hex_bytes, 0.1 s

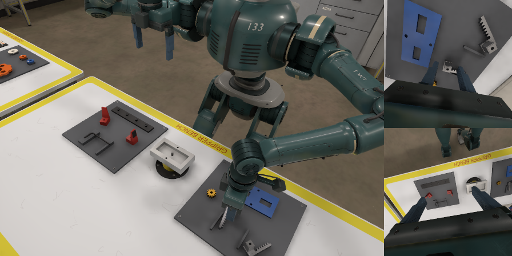R -104 350 713, 0 100 0, 80 0 -59, 110. L 127 615 351, 0 100 0, -43 0 -90, 46. Base. Camera 1459, 2 68 73, 100 -3 0

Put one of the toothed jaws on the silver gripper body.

80080080080080080000080280081A800800800958800800800
